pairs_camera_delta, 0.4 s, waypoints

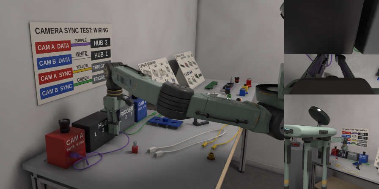R -112 144 1095, 0 97 25, 46 -22 86, 16. Base. Camera 1330, 0 -97 -25

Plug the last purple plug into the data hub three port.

position x=+0 y=+0 z=-1 rotation rx=+0.5 ry=-0.2 rz=+0.9 grip=+12 | base forward=+0 left=+0 turn_left=+0.0
